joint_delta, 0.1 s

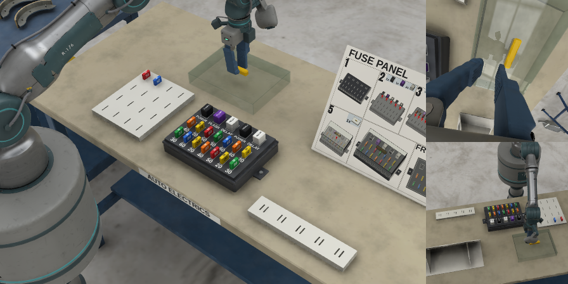R joints 19 63 59 0 59 79, 708 -240 105, -1 1 -100, 99 -15 -1, 28. Torso joints 305. Base. Camera -552 -984 1221, 59 41 -70, 50 -86 -8

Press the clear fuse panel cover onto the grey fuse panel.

R479553394499548538500
